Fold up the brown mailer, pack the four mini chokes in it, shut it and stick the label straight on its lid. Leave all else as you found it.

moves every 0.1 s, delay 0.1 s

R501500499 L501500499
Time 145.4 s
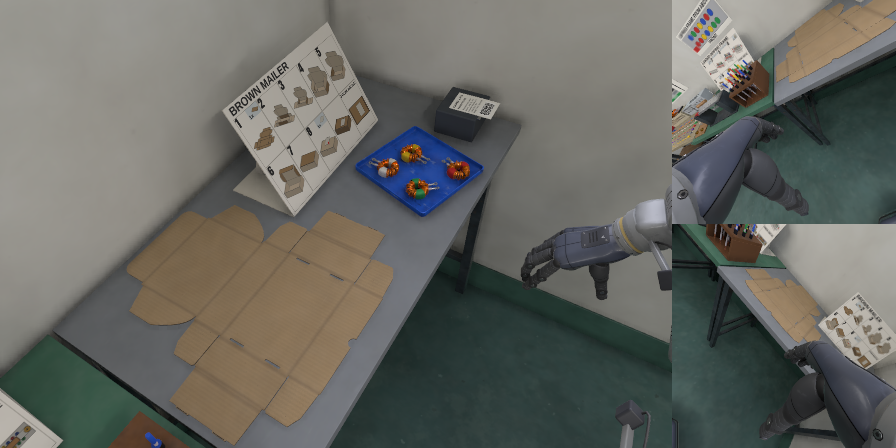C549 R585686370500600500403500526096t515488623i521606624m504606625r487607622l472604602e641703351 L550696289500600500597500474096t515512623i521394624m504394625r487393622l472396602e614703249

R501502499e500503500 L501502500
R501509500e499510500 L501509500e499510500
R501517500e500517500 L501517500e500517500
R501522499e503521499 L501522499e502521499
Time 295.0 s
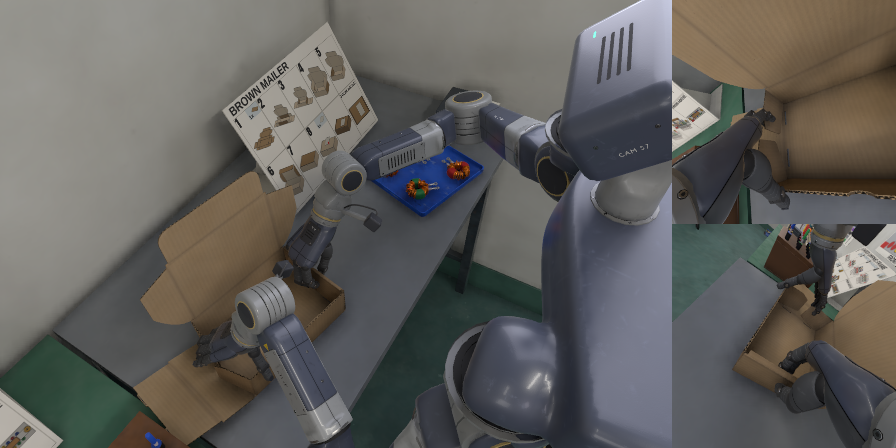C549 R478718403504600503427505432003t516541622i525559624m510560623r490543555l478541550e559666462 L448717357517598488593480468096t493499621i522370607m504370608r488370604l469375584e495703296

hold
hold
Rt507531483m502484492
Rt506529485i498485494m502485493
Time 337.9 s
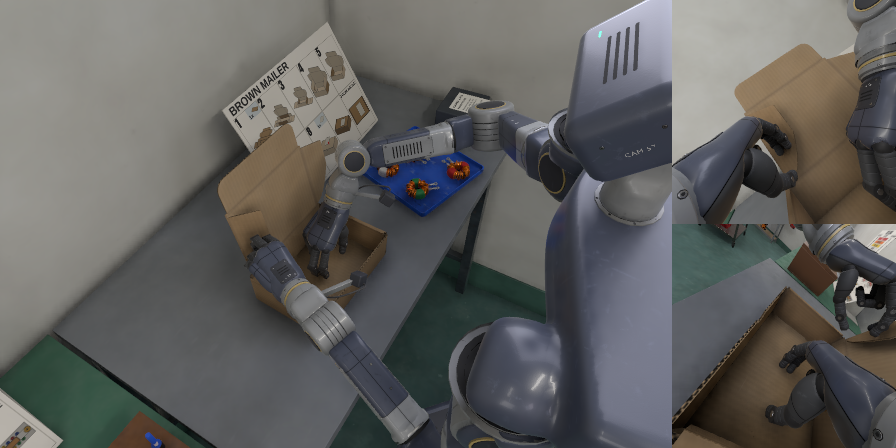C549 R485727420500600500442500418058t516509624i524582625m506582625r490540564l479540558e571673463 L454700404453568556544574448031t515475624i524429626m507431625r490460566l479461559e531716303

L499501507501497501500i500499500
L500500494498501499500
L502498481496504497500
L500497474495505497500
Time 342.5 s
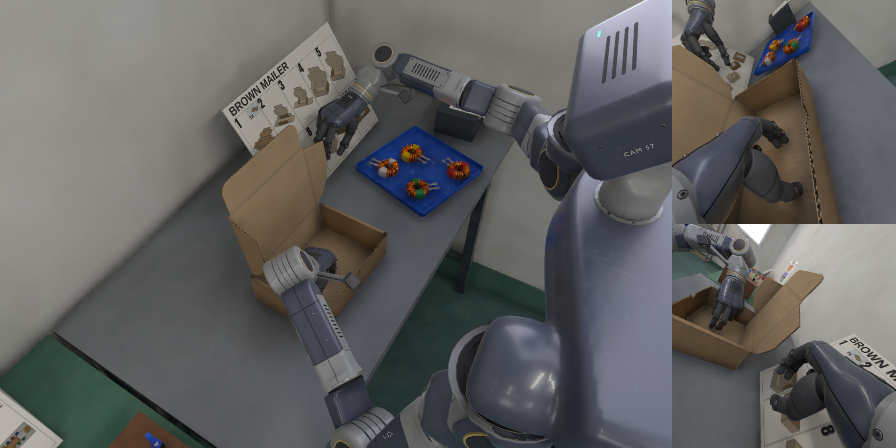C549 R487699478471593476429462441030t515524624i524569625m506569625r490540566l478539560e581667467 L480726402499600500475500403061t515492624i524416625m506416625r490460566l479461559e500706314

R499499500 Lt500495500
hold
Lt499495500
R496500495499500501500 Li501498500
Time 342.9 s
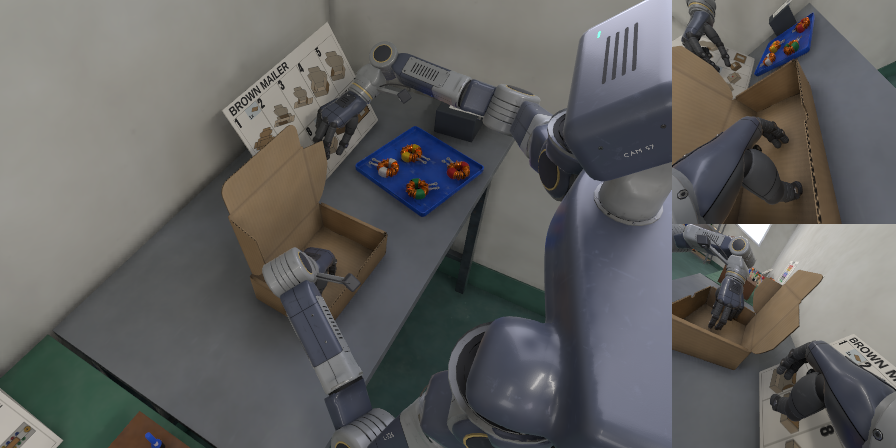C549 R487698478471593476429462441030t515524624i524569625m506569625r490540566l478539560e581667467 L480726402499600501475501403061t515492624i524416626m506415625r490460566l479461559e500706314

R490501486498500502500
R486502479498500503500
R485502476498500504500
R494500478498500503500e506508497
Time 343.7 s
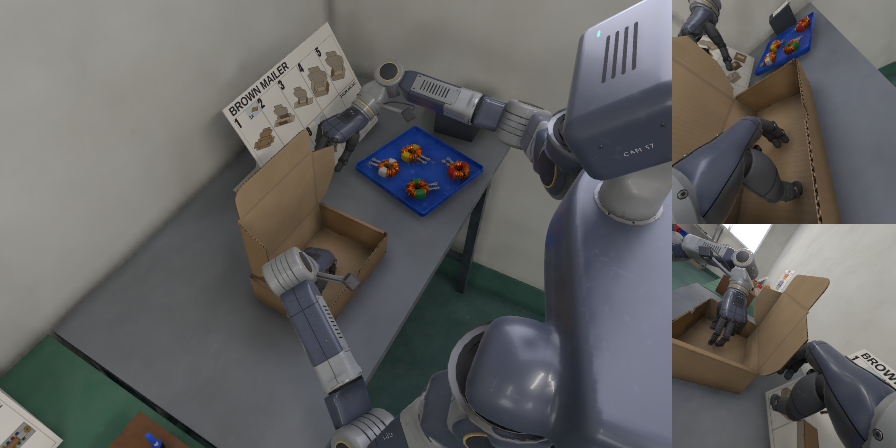C549 R488699462464589472430454445030t515524624i523569625m506569625r490540566l478539560e591677462 L480726402499600500475500403061t516491625i524416626m506415625r490460566l479461559e500706314

R514503477496510505500e533524479 Lt499497500i500499500
R508503475496512506500e530524476 Lt500493500i499503500m500503500r500500499l500500499
R502502475496513507500i501502500 Lt500487499i499507500m500506499r500500497l501500497
R497501476497514507500i502503500 Lt500484499i499508500m500507499
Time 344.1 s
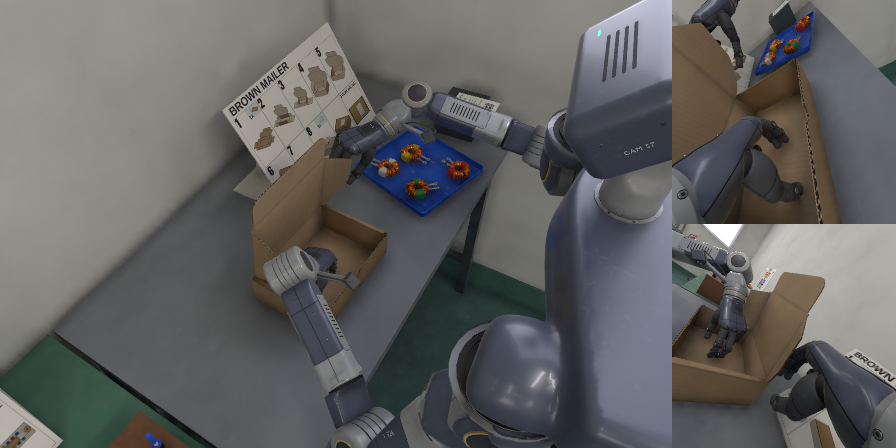C549 R492700453451583474426445462028t515524624i523566625m506569625r490540566l478539560e605688452 L480726402499600500475500403062t515493625i524415625m506417625r490460565l479461558e500706314

R493499477498515507500i502504501 Lm500506499r500500497l501499497
R489499479498515506500i502506501 Lt500486499i499507500m500501500r500500497l501499497
R487500482498515506500e507515478 Lt500489500i500505500m500497501
R486501485499516505500i502507501 Lt500492500i500504500m500496501r500500497l500500498
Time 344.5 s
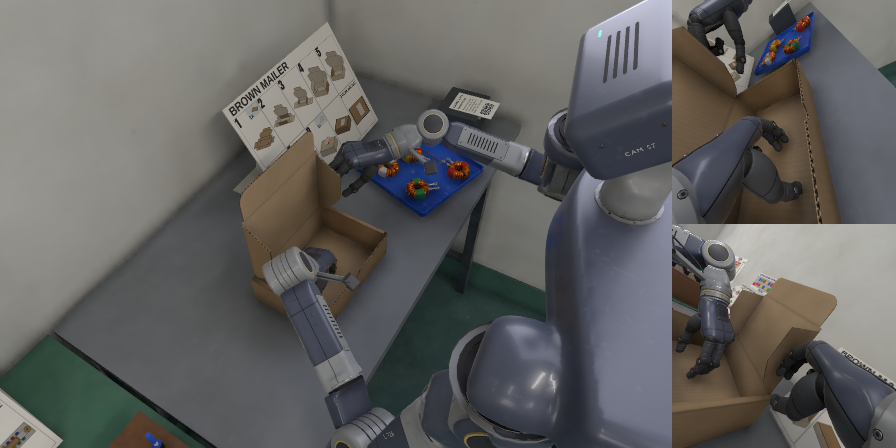C549 R489699446438577485425436482028t515524625i524566625m506569625r490540566l478539560e610697441 L480726402499600500476500403058t515491624i524415625m506422624r490460561l479460555e500706314

R485502487500516505500i501507501 Lt500494500r500499498l500499498
R484502487500516505500i501506501m501502501 Lt500495500i500503500m500497500l500499499
R483502490500516504500 Lt500496500i500502500m500497500r500499501l500500501
R482502493501516504500 Lr500500502l500500502
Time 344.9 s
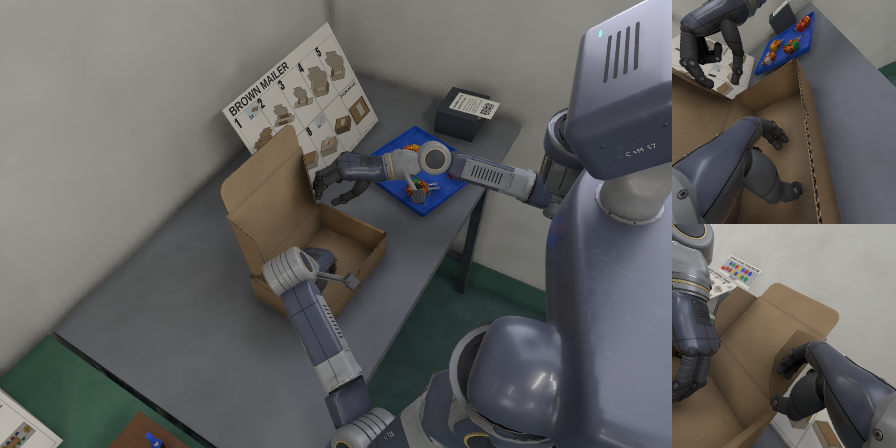C549 R482699441431572500428431501030t515524625i524570625m506569625r490540566l478539560e608705430 L480727402499600500476500403060t515492624i524415625m506419625r490459559l479460553e500706314

R480503495501517504500i500504501 Lt500497500m500498500r500500503l500501503
R483504497500514502500
Ri500503501 Lm500498501r500500502l500501502
R504502501500500498500 L501501498
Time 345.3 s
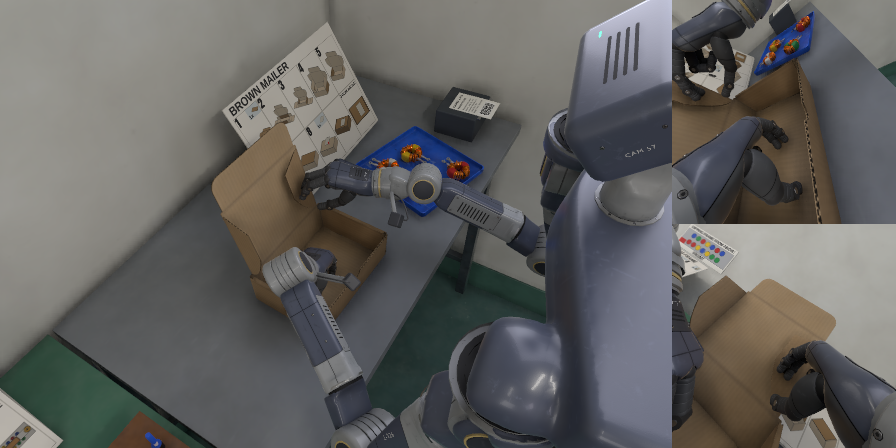C549 R477699440429569513433427514031t515524625i524573626m507568625r490540566l478539560e598714409 L480727402499600500476500403060t515491624i524414625m506418625r490459562l479461556e500706314

R519498504500496495500i500499500m500503500 L501482498r500500502l500500502
R528496508499495493500 L501461499t500501500i500501500m501499500
R530496511499496493500i499497500m499500500 L501449498r500500502l500500502
R531496509498497491500i499497499m500499500 L501452491501497500500m500499500r500500502
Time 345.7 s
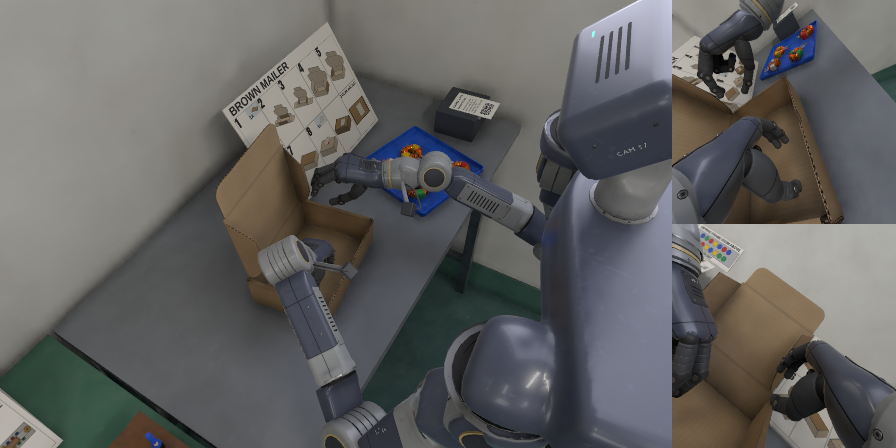C549 R486698444434575509426433511032t515524625i524572626m506570625r490540566l478539560e607710417 L480713402500600500475500403059t515490624i524416625m507416625r490459564l478461558e495702317

R533495500498497488500 L499462480503491500500
R536492491498496486500 L498471471505486500500l501500501
R539489484498496484500e521482522 L498478468506485499500
R538488481498496482500 L500481468505484499500
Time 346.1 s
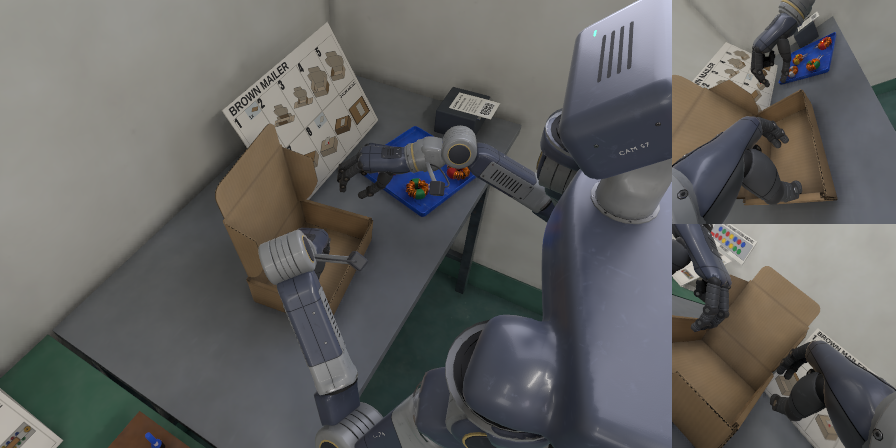C549 R503695442450587504414450508030t515524625i523569625m507569625r490540566l478539560e616704425 L480699391499600507493507400060t515491624i524416625m506415625r490459566l479461560e496704313

R534488483498497481500 L501482467505484500500
R530488485498498481500 L501483467505484500500
R528488485498498481500 L500483466505484500500
R522490488498498486500 L499483466505484500500
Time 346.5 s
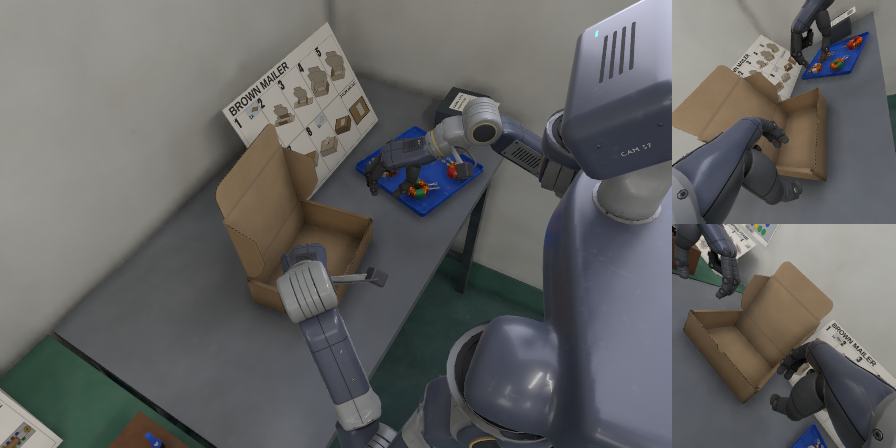C549 R519690436476597501403476505030t515524625i523569625m507569625r490540566l478539560e618692442 L480691377496599515518515403060t515491624i524416625m506415625r490459566l479461560e503708307

R510495493499499493500 L499483466505484500500
L500487473504488500500
R500499499 L500495487
L500499497500499500500
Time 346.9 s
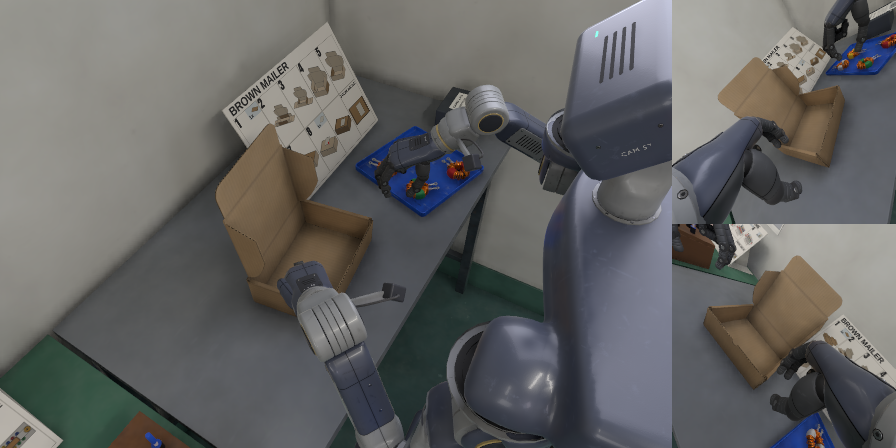C549 R521689434482598501402482504030t515524625i523569625m507569625r490540566l478539560e617689446 L480685366492598520534522409060t515491624i524416625m506415625r490459566l479461560e507710304

R500500500
hold
hold
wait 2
R501500499 L501500498
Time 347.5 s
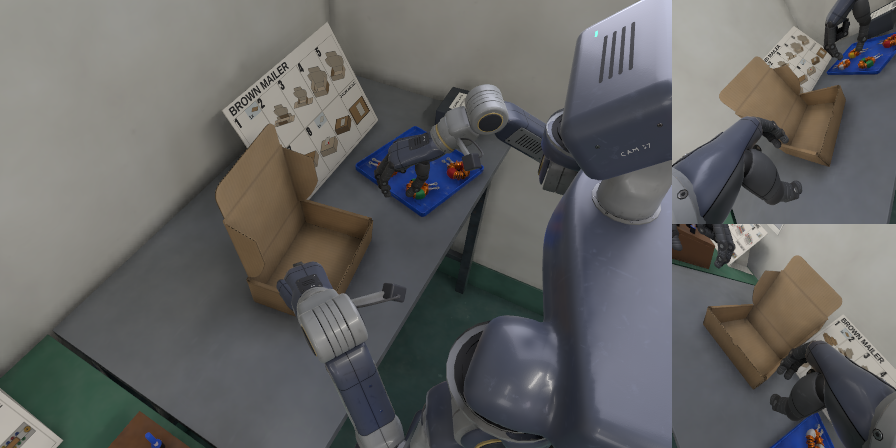C549 R521689434482598501402482504030t515524625i523569625m507569625r490540566l478539560e617689446 L480685367492598520535521409060t515491624i524416625m506415625r490459566l479461560e507710304

R502500498
hold
L500499498
hold
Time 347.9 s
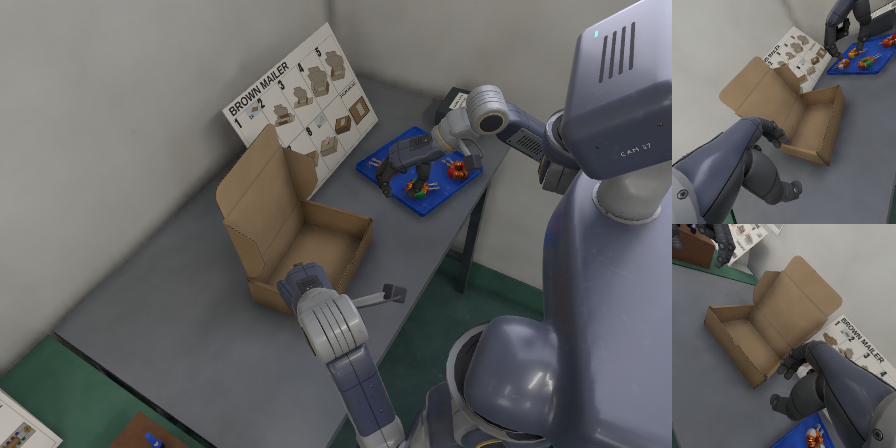C549 R522689434482598501402482504030t515524625i523569625m507569625r490540566l478539560e617689445 L480685366492598520535521409060t515491624i524416625m506415625r490459566l479461560e507710304

hold
B499496498
L501500499 B495484494
B491470488
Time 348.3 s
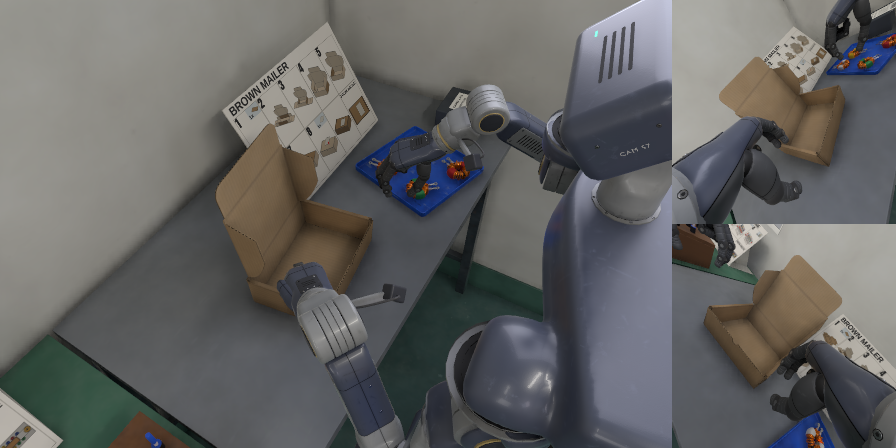C549 R523689435483599501402483505030t515524625i523569625m507569625r490540566l478539560e620689447 L481686368493598520534521408060t515491624i524416625m506415625r490459566l479461560e509710307

B489462485
B489464486
R501500501 B493476491
hold
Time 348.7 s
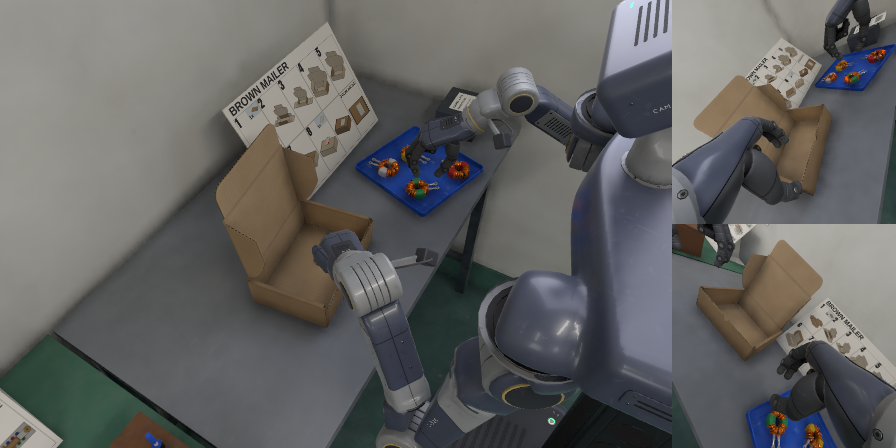C549 R541689451482598501402482509030t515524625i523569625m507569625r490540566l478539560e635689456 L496685385493598519530521407060t515491624i524416625m506415625r490459566l479461560e518710320

hold
hold
hold
hold
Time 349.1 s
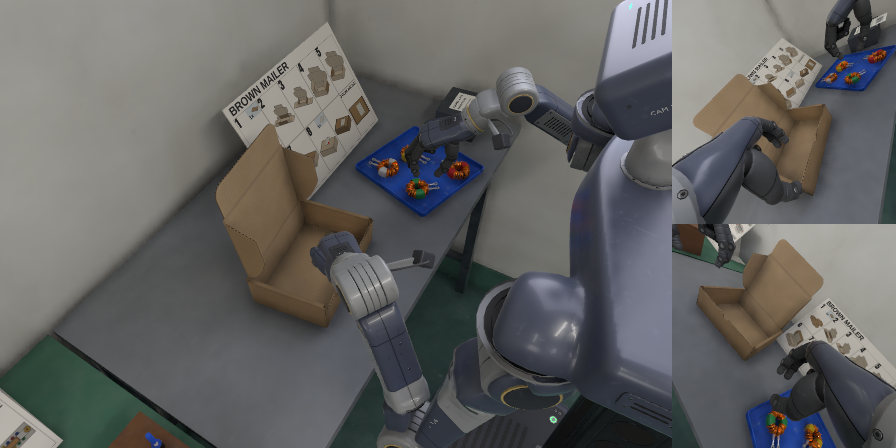C549 R538689448483599502402483509030t515524625i523569625m507569625r490540566l478539560e635689456 L493686382494598520531521407060t515491624i524416625m506415625r490459566l479461560e518710320

hold
hold
hold
hold
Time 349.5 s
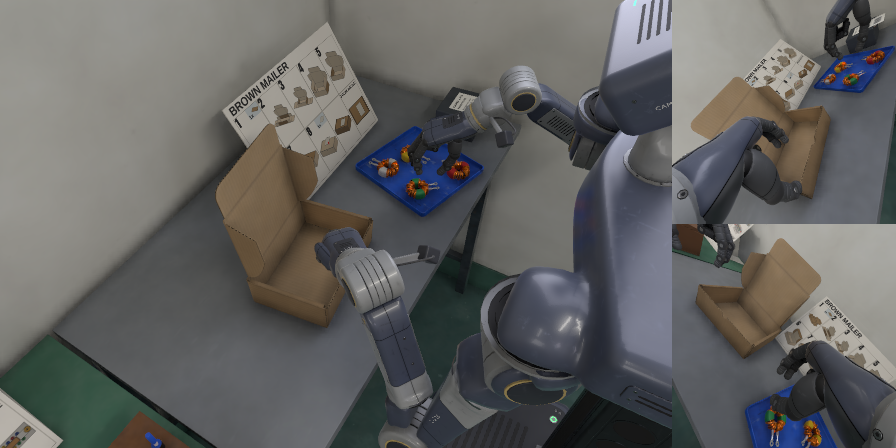C549 R539689449482598501402482509030t515524625i523569625m507569625r490540566l478539560e635689456 L494685383493598520530521407060t515491624i524416625m506415625r490459566l479461560e518710320

hold
R501504510499507498500t500493500i500507500m500507500 L495497489502493501500
R500509522498515495500t500485500i500515500m500515500 L489495479503486502500
R499511525498517494500t500480500i500520500m500520500 L487495475504484502500
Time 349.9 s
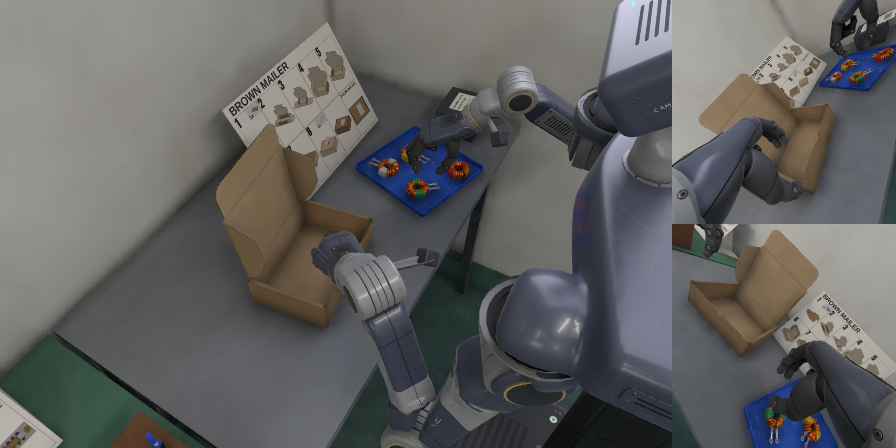C549 R539691454486599502403486520042t515519625i523576625m507576625r490540566l478539560e634689457 L492684379490597522539524411060t515491624i524416625m506415625r490459566l479461560e521711319

R499511524498517495500 L485496475504484502500
R499512524498517495500 L485496476503484502500
R498515524498517494500 L485495477503484503500
R498523523499516494500 L485495477504484503500
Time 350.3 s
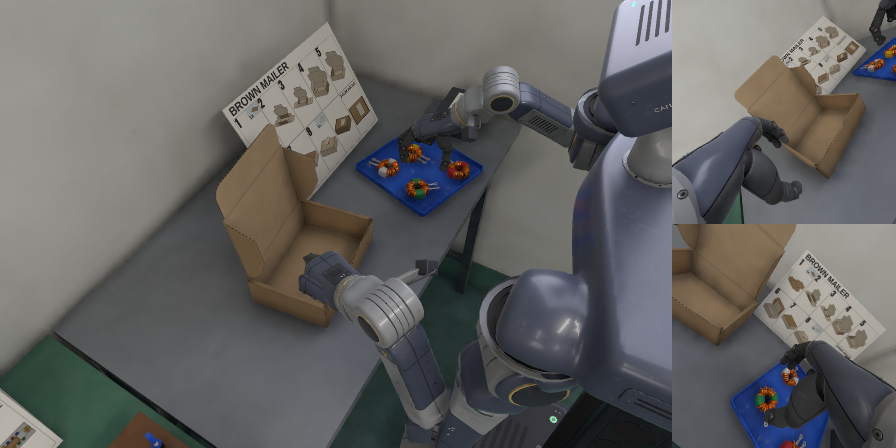C549 R538697465495600501411496545072t515504625i523590625m507590625r490540566l478539560e629688460 L485682368480595523559530425060t515491624i524416625m506415625r490459566l479461560e527713317

R498531520499513496500e497507495 L487496478504485502500
R499537512499508498500e503512485 L493498486502491501500
R500538505e506516479 L498499495500497501500
R500524501
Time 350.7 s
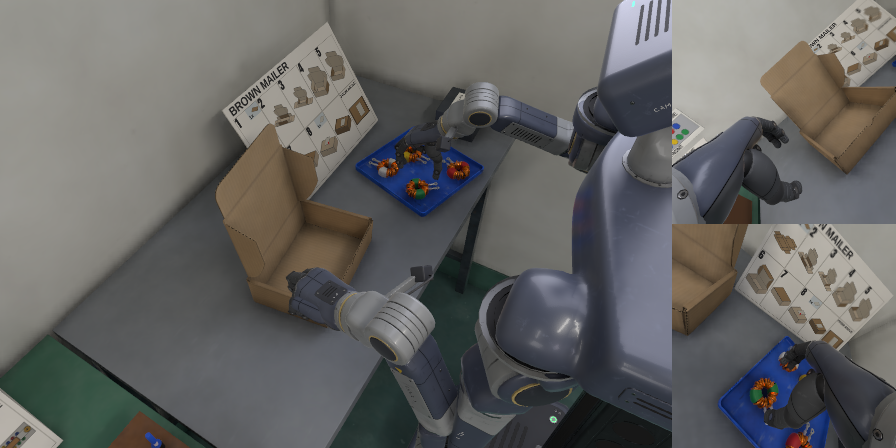C549 R537713471500600499417500556072t515503625i523590625m507590625r490540566l478539560e630693455 L481681362475594523568534435060t515491624i524416625m506415625r490459566l479461560e530714316

R500507499501500500500
hold
R501499498
hold
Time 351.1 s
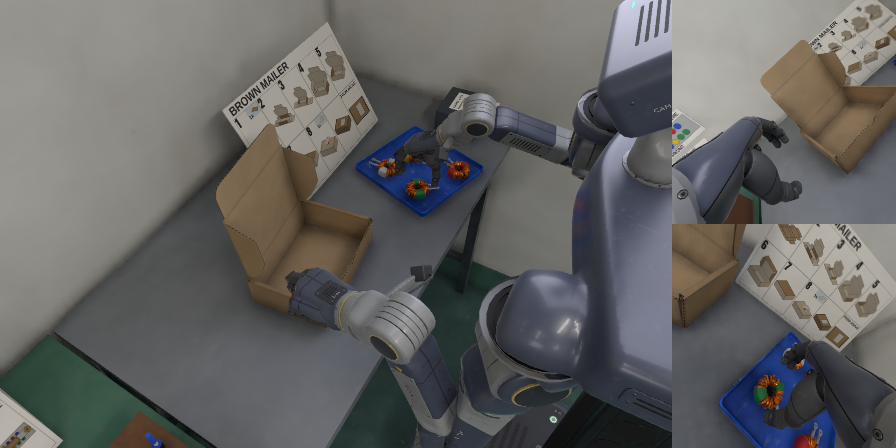C549 R537715471500600500417500556072t515503625i523590625m507590625r490540566l478539560e631694453 L481681362475594523568534435060t515491624i524416625m506415625r490459566l479461560e530714316

hold
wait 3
R501499500
hold
hold
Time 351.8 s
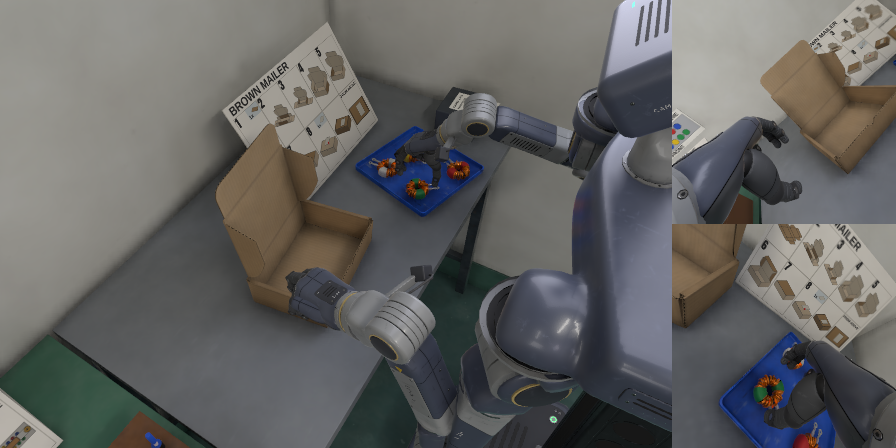C549 R537715471500600500417500556072t515503625i523590625m507590625r490540566l478539560e631694453 L481681362475594523568534435060t515491624i524416625m506415625r490459566l479461560e530714316

hold
R500509499
R499518499
R499518499
R500515499
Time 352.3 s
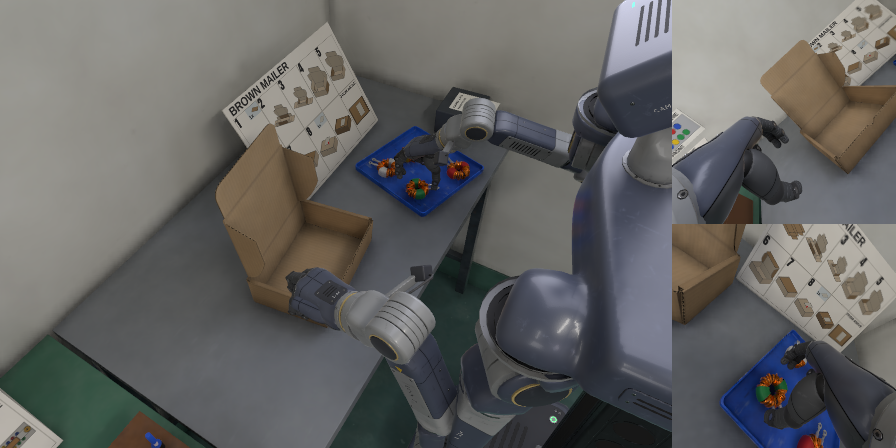C549 R536720471500600500417500556072t515503625i523590625m507590625r490540566l478539560e632696450 L481681362475594523568534435060t515491624i524416625m506415625r490459566l479461560e530714316

R501513499
R502511499
R501507499
hold
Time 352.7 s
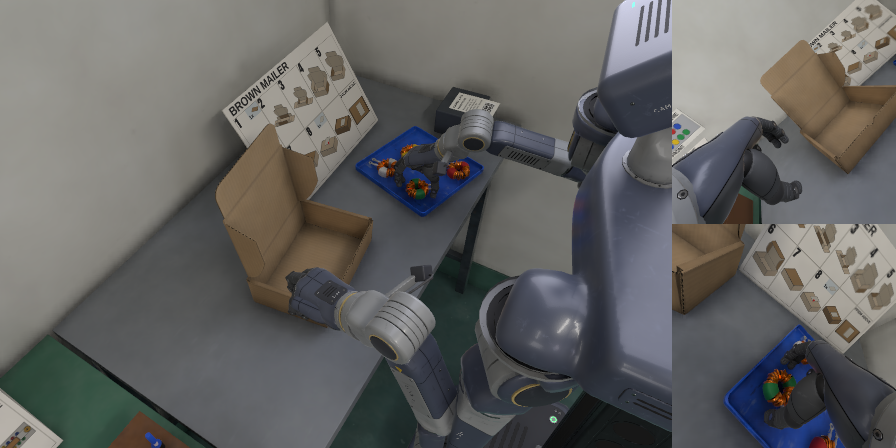C549 R537726471500600500417500556072t515503625i523590625m507590625r490540566l478539560e633698447 L481681362475594523568534435060t515491624i524416625m506415625r490459566l479461560e530714316

R501499499
hold
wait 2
Rt500505500i500494500m500495500
hold
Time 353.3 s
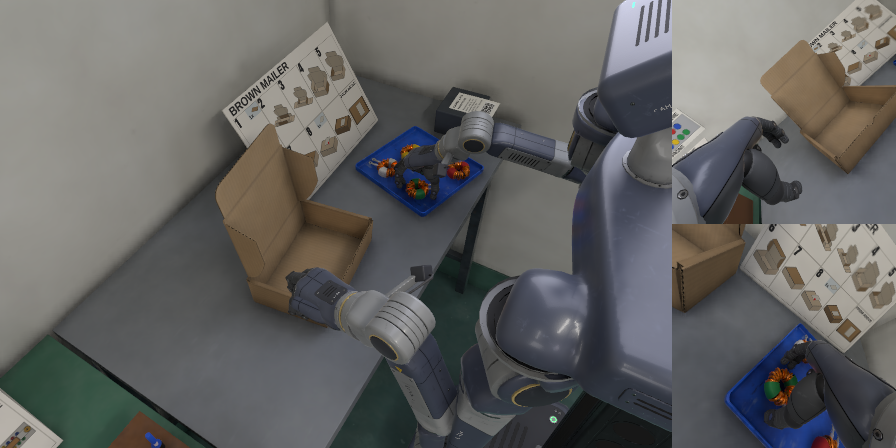C549 R537726471500600500417500556071t515504625i523589625m507590625r490540566l478539560e633698447 L481681362475594523568534435060t515491624i524416625m506415625r490459566l479461560e530714316

Ri500494500m500495500
Rt500504500i500495500m500495500
Rt500504500i500495500m500495500
Rt500504500i500495500m500495500
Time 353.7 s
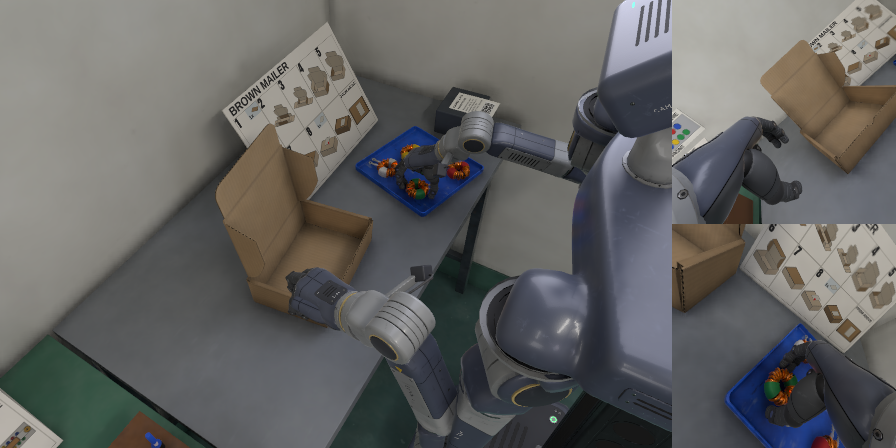C549 R537726471500600500417500556057t515510625i523582625m507583625r490540566l478539560e633698447 L481681362475594523568534435060t515491624i524416625m506415625r490459566l479461560e530714316

Rt500504500i500495500m500495500
Rt500504500i500495500m499500500
Rt499500500i501500500m500499500
Rt500508499i500497500m500496499r500500499l500500499
Rt501517498i499493499m500492498r500500497l501500497
Rt502523497i499490499m500489498
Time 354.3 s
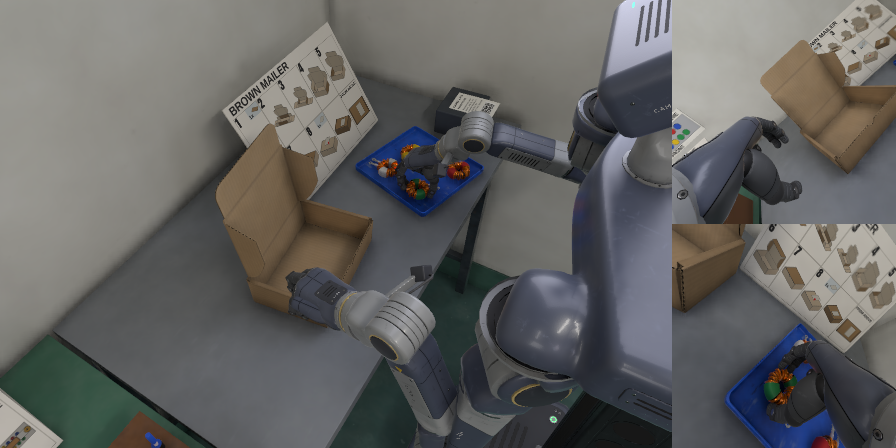C549 R537726471500600500417500556051t515513624i524578625m506580625r490540565l479539559e633698447 L481681362475594523568534435060t515491624i524416625m506415625r490459566l479461560e530714316

Rt501521497r500500497
Rt501522496i499488498m500488497r500500497l501500497
hold
Rr499500497
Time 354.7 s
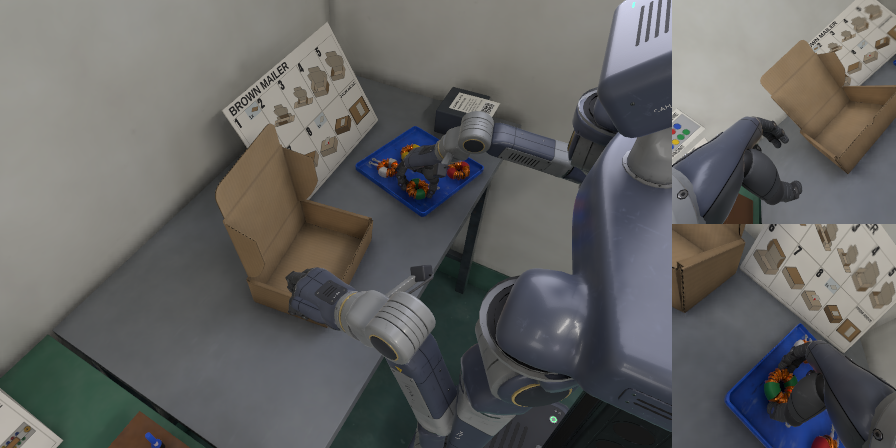C549 R537726471500600500417500556050t515514624i524577625m506579625r491540561l480539555e633698447 L481681362475594523568534435060t515491624i524416625m506415625r490459566l479461560e530714316

Rr499500497l500500498
R500496499
R500490499r500501497l500501498
R498477497e495492515
R494460492e487487527
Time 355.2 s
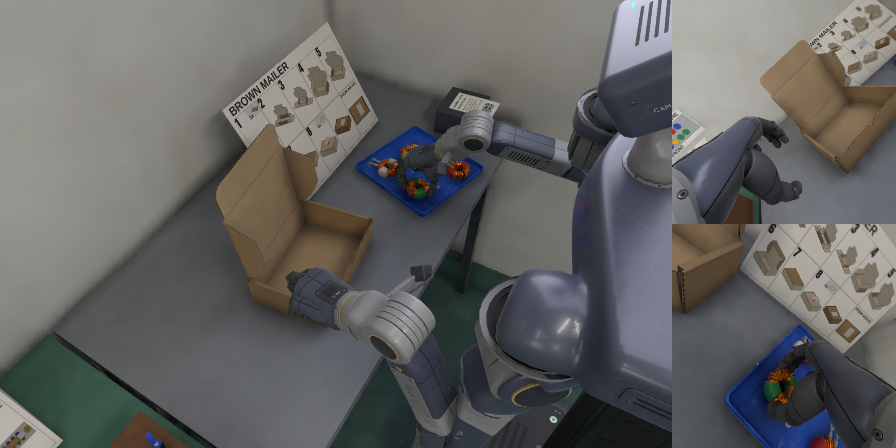C549 R537723471500600500417500556050t515513624i524577625m506579625r490540558l479540553e632696450 L481681362475594523568534435060t515491624i524416625m506415625r490459566l479461560e530714316

R487453486500497500500t502523496r500501499l500501499e478484534
R480458481500491500500e473481535
R476470478500486500500e473483529
R476485478500484500500r500501499l500501499e477488520
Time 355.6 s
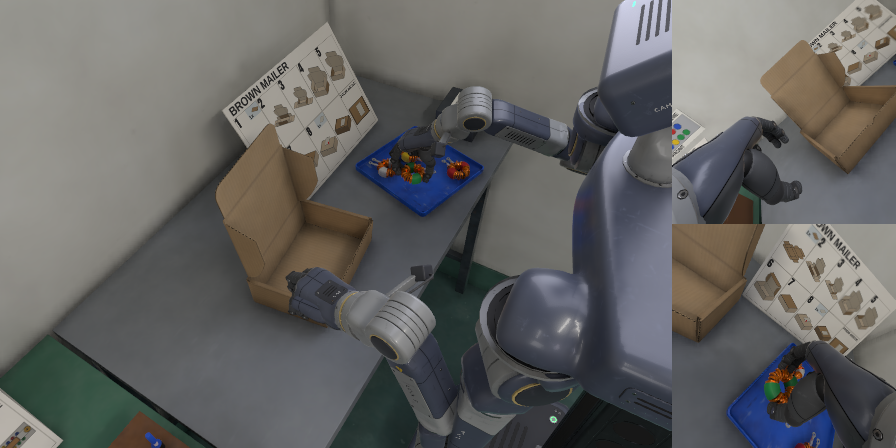C549 R530705464500600500412500548050t515514624i524577625m506579625r490541557l478541552e620689463 L481681362475594523568534435060t515491624i524416625m506415625r490459566l479461560e530714316

R476495478500483500500e480492514
R477499477500482500500e481494510 L501499498
R477500477500481500500e481495509
R477500477500482501500e481495508
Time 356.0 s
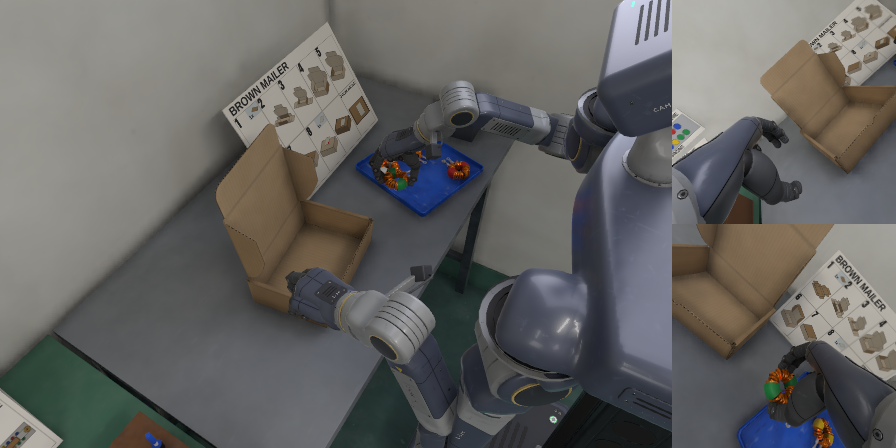C549 R520703454501600500403501523050t515514624i524577625m506579625r490542556l478542551e611686468 L481681362475594523568534435060t515491624i524416625m506415625r490459566l479461560e530714316

R478500477500482501500e480495507
R478501477500482500500e478494507
R477500478500482500500e476493507
R477499478500482501500e475493505
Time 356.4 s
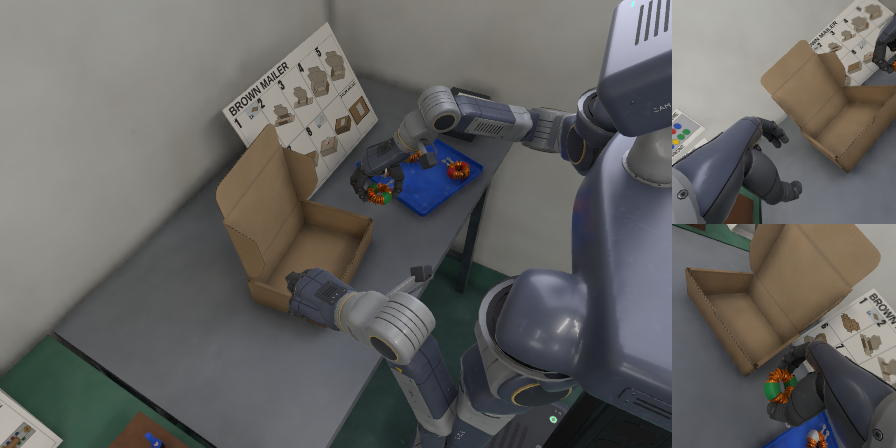C549 R510704444501600500400501495050t515514624i524577625m506579625r490542556l478542551e601683471 L481681362475594523568534435060t515491624i524416625m506415625r490459566l479461560e530714316

R477499477500482501500e474493504
R477500477500482500500e473493503
R478500477500482500500e472493501
R477500477499482501500e472492500
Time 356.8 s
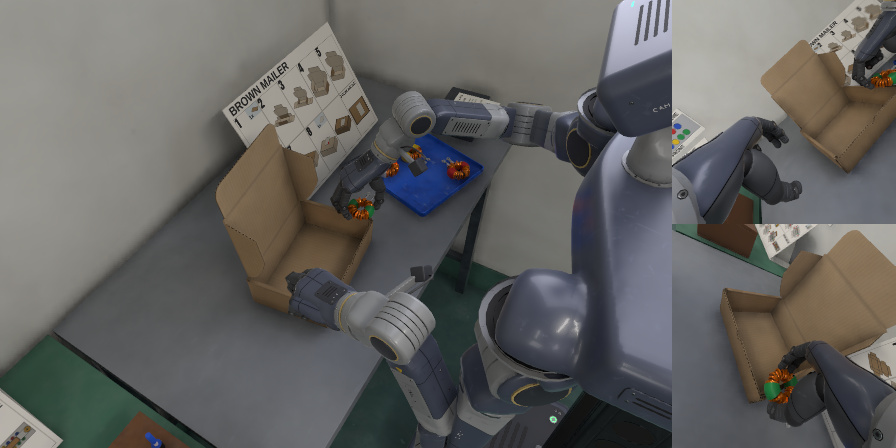C549 R499704434501600500405501467050t515514624i524577625m506579625r490542556l478542551e588679472 L481681362475594523568534435060t515491624i524416625m506415625r490459566l479461560e530714316

R477500478499482501500
R477499478500482501500
R483499482500486500500
R492499491500494500500
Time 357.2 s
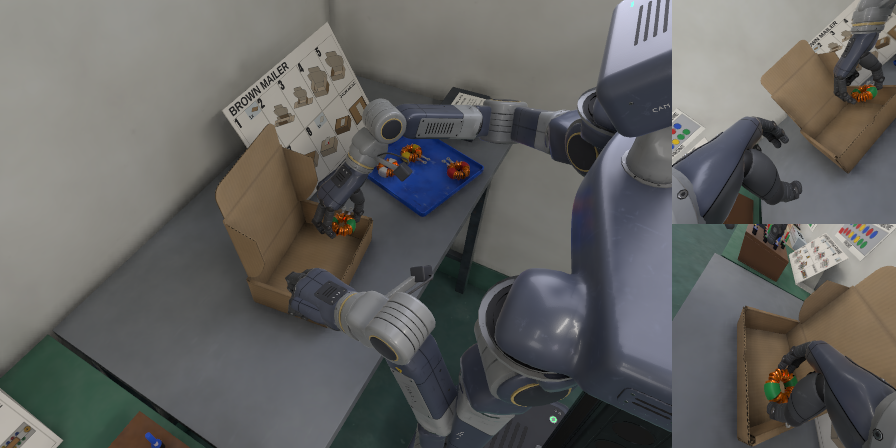C549 R489704424500600500418500443050t515514624i524577625m506579625r490542556l478542551e575676470 L481681362475594523568534435060t515491624i524416625m506415625r490459566l479461560e530714316

hold
R502498501500500501500
hold
hold
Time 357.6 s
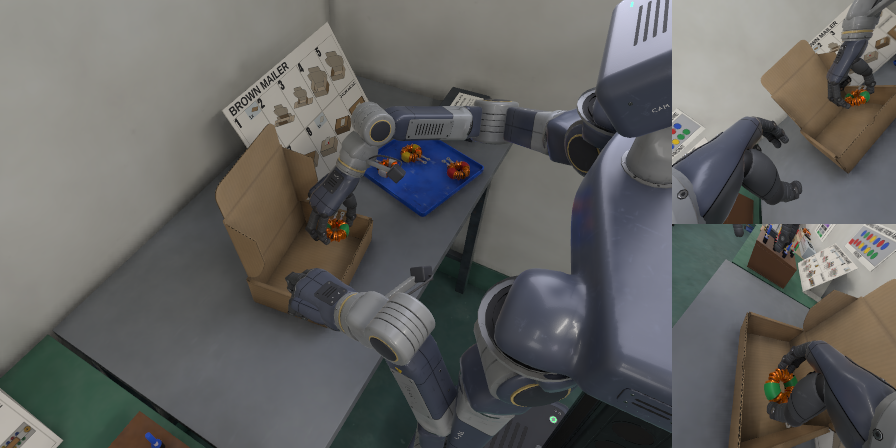C549 R488704423500600500420500440050t515514624i524577625m506579625r490542556l478542551e575676470 L481681362475594523568534435060t515491624i524416625m506415625r490459566l479461560e530714316

hold
R501511499500501500500
R502524499500502500500
R502530500
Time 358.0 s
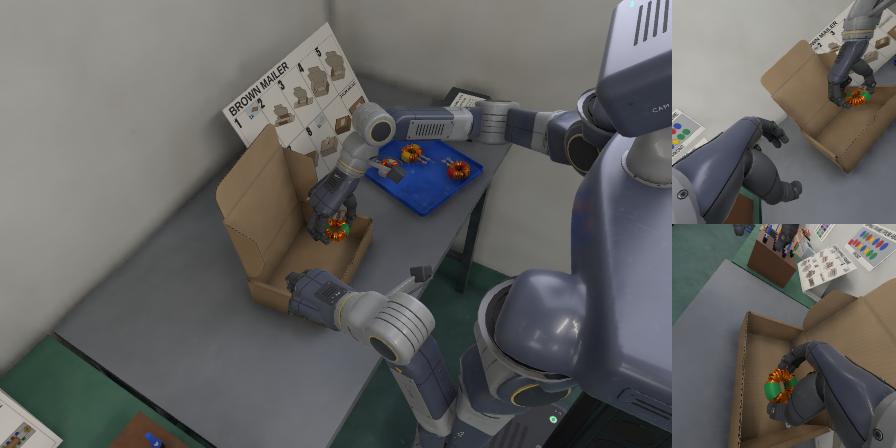C549 R488708423500600500419500441050t515514624i524577625m506579625r490542556l478542551e577679468 L481681362475594523568534435060t515491624i524416625m506415625r490459566l479461560e530714316

R502531500e507512494
R502528500
R501524500
R501519499
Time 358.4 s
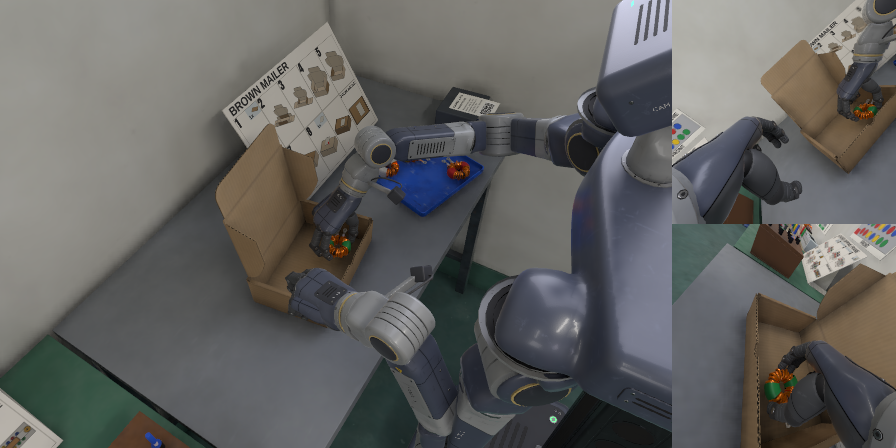C549 R489721423500600500419500442050t515514624i524577625m506579625r490542556l478542551e580684466 L481681362475594523568534435060t515491624i524416625m506415625r490459566l479461560e531714316

R501513499
R501506500
hold
hold
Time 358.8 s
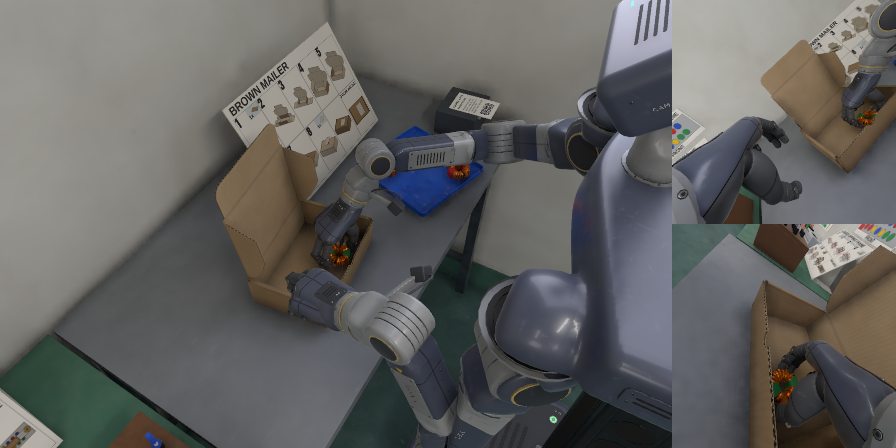C549 R489726423500600500419500442050t515514624i524577625m506579625r490542556l478542551e581686465 L481681362475594523568534435060t515491624i524416625m506415625r490459566l479461560e531714316

Rt502517498i498491499m500491499
Rt501506500i499497500m500497500
Rt500499500i500501500m500501500
Rt500498500i500502500m500502500
Rt500497500i500503500m500503500
Rt500496500i500504500m500504500
Rt500491500i500511500m500510500r500500503l500498504
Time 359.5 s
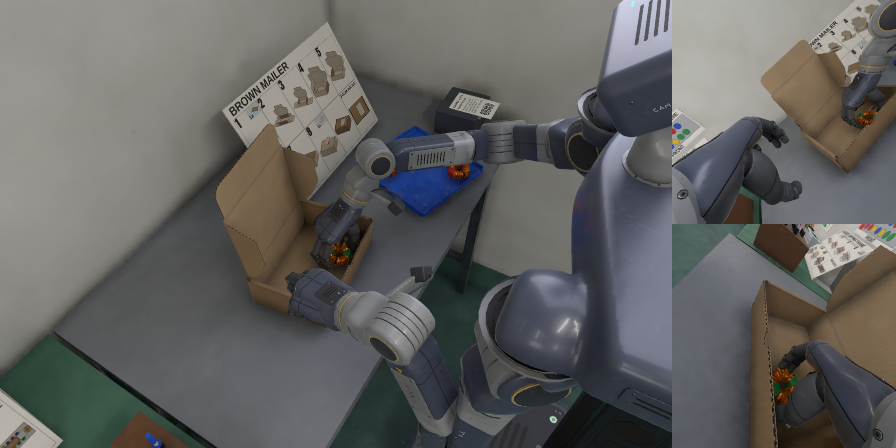C549 R489726423500600500419500442057t516510625i524581625m506583625r490542556l478542551e581686465 L481681362475594523568534435060t515491624i524416625m506415625r490459566l479461560e531714316

Rt500493500m500507500r500499504l500499503
Rm500505500r500498508l501498506
Ri500502500l500499503
Rl500500503
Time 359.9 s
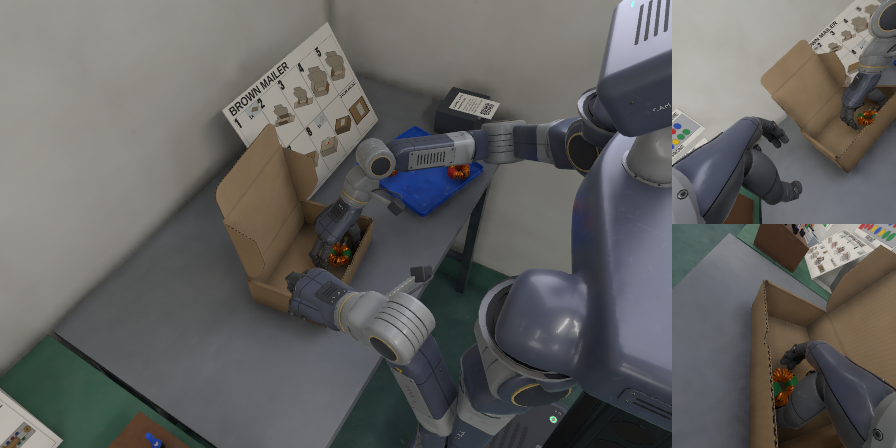C549 R489726423500600500419500442072t516503625i524590625m506590625r490540563l479540556e581686465 L481681362475594523568534435060t515491624i524416625m506415625r490459566l479461560e531714316

Rt499500500r500500502l500500502
R501498500r500500502
Rl501499502
R501495499
R501477499
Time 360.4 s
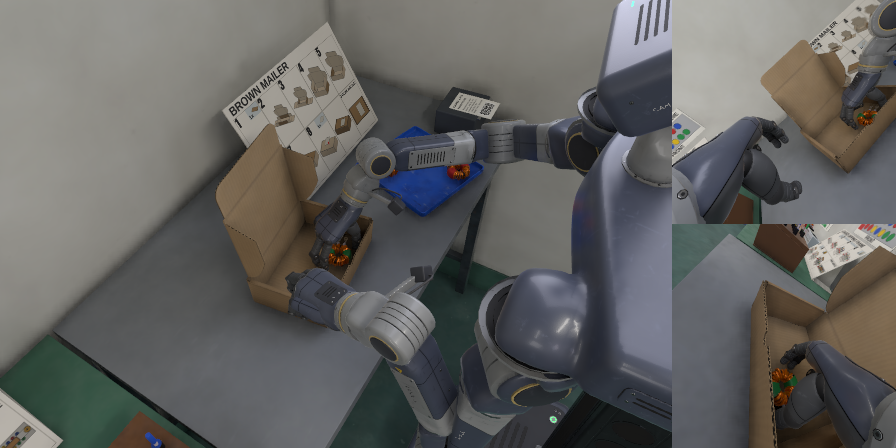C549 R489726423500600500419500442072t515503625i524591625m506590625r490540566l479539559e581686465 L481681362475594523568534435060t515491624i524416625m506415625r490459566l479461560e531714316

R502457500e492480512
R504450504500499500500e492475515
R507454510500497500500
R515471524500494500500
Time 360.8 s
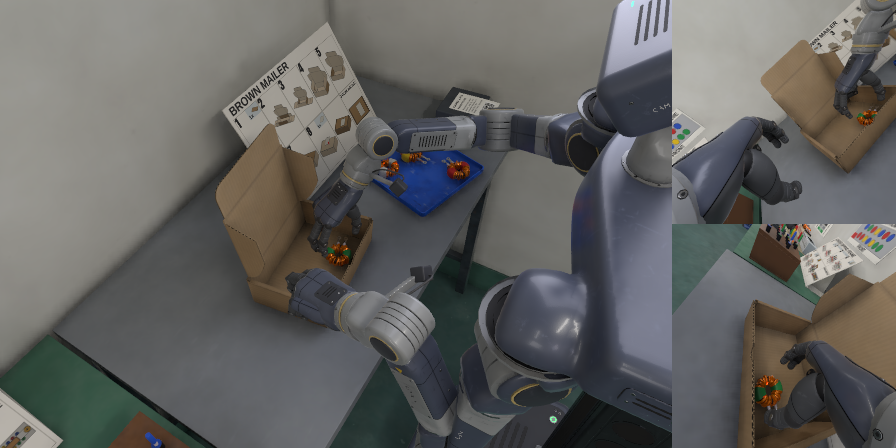C549 R490708425500600500419500441072t515503625i524591625m506590625r490540566l479539559e578677470 L481681362475594523568534435060t515491624i524416625m506415625r490459566l479461560e530714316

R523488537500491500500
R527497542500489500500
R528499541500489499500e523497506
R529500541500489499500e521495506
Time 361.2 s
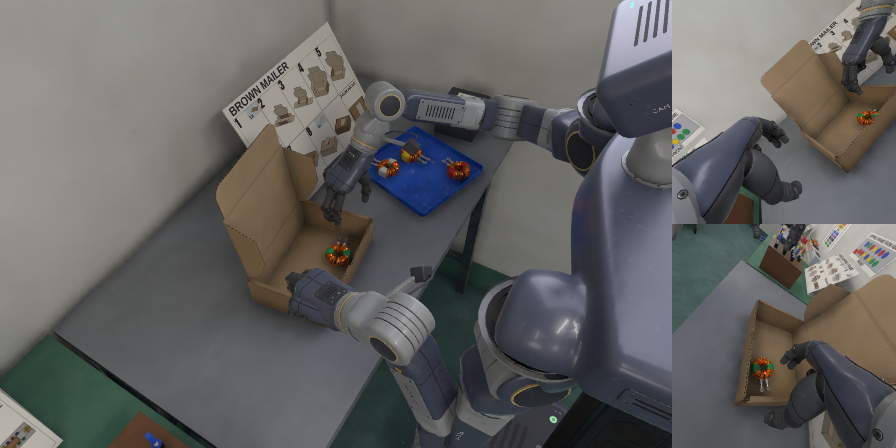C549 R499703441499600500428499430072t515503625i524591625m506590625r490540566l479539559e588676474 L481681362475594523568534435060t515491624i524416625m506415625r490459566l479461560e530714316

R529499542500489500500e519495505
R528500543500489500500e516494504
R529501543500489499500e512493504
R529500542501489499500e510491505
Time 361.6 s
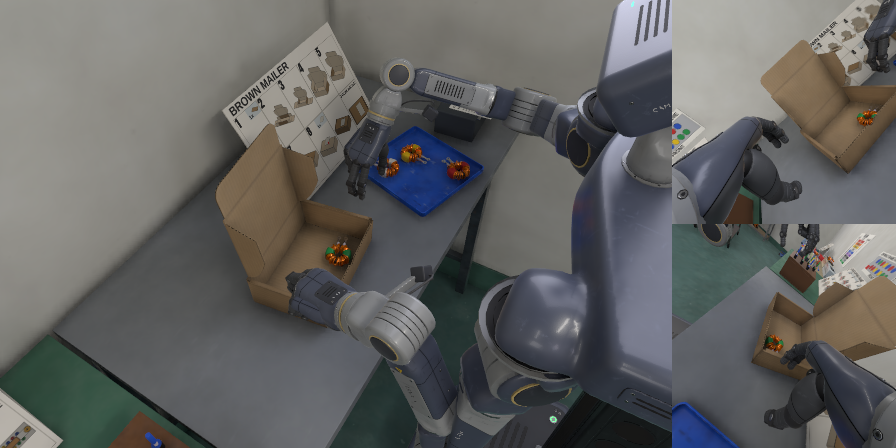C549 R511703461499600499441499419072t515503625i524591625m506590625r490540566l479539559e596674476 L481681362475594523568534435060t515491624i524416625m506415625r490459566l479461560e530714316

R529499541501489500500e507488506
R528498541500489500500e504486506
R528498541500489499500e501485506
R528499541501489499500e498483507
